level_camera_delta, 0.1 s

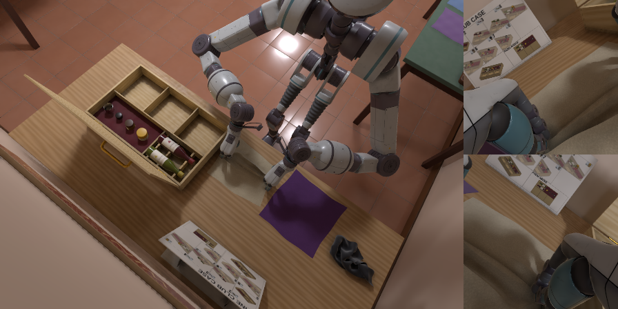R 94 1357 588, 0 100 -1, -52 -1 -86, 0, tips 19 53 152, 30 60 154, 5 54 151. L 286 1355 451, -1 100 -1, 63 1 78, 0, tips 19 -49 153, 30 -60 154, 7 -61 154. Base. Camera 2197, 7 91 40, 100 -8 0

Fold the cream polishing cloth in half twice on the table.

R499503499t507534483i498476488m502495497 L500505500500500499500t507465483i498522489m500510494 B500500500
